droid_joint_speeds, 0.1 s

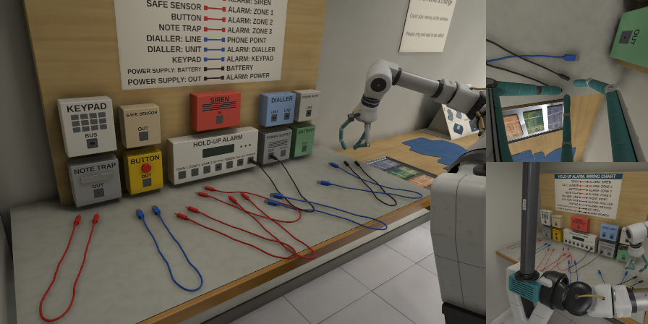R joints 140 73 -108 108 -94 96 -113, 565 -398 74, 27 -20 -94, 77 -55 34, 29, tips 0 -19 167, 19 11 200, -19 11 200. Torso joints 175. Base. Camera -26 717 495, 67 -63 -39, -67 -74 5

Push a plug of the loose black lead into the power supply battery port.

[0.04, 0.00, -0.06, 0.02, -0.02, -0.03, 0.04, 0.83, 0.000, 0.000, 0.000, 0.000, 0.000, 0.000, 0.000, 0.000, 0.000, -0.001, 0.000, 0.000, 0.00]
